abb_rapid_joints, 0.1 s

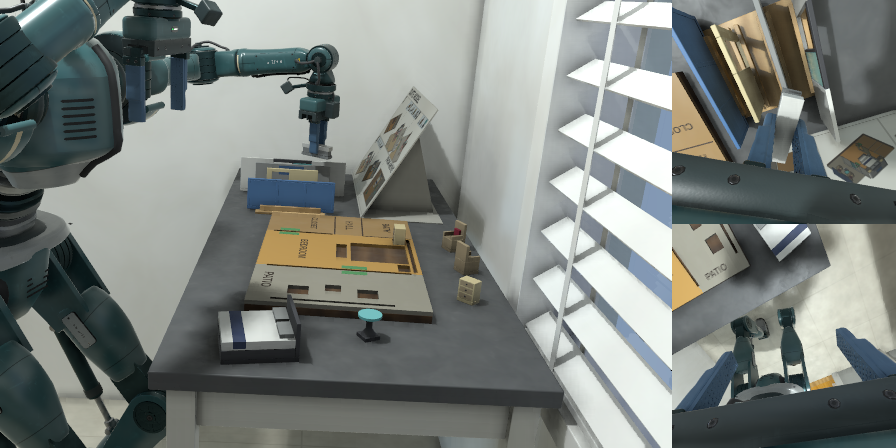R joints 109 41 -65 116 -58 115 -95, 316 -156 323, 0 0 -100, 0 -100 0, 110. L joints 89 90 -81 93 -92 99 -13, 364 552 141, -2 4 -100, 27 96 3, 19. Torso joints 330. Base. Camera 782 -1061 487, -21 93 -31, 97 24 7
T_ROB_R: MoveAbsJ [109.4,41.4,-65.2,116.1,-57.6,115.2,-94.6], vmax, fine, tool0;
T_ROB_R: g_MoveTo 110.0;
T_ROB_L: MoveAbsJ [88.7,90.2,-80.8,93.1,-91.7,98.9,-13.1], vmax, fine, tool0;
T_ROB_L: g_MoveTo 19.0;
Set_torso [330.0];
Set_base [0.0,0.0,0.0];

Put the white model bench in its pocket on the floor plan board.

T_ROB_L: MoveAbsJ [87.8,85.8,-79.8,97.5,-91.1,99.6,-13.1], vmax, fine, tool0;
T_ROB_L: g_MoveTo 9.1;
Set_base [-0.2,0.2,0.0];
